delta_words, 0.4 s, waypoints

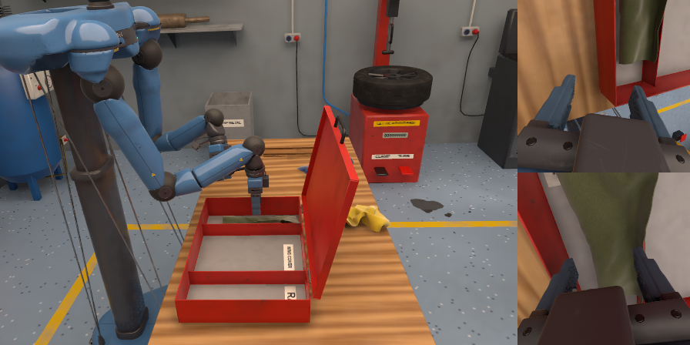R -38 745 1200, 0 100 -5, -3 -5 -100, 72. L -160 688 1324, 13 90 -42, -27 -38 -89, 70. Base. Camera 834, -2 45 89, 100 4 0

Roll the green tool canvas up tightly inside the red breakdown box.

R down 4 tipaway 0 L right 0 B500500500
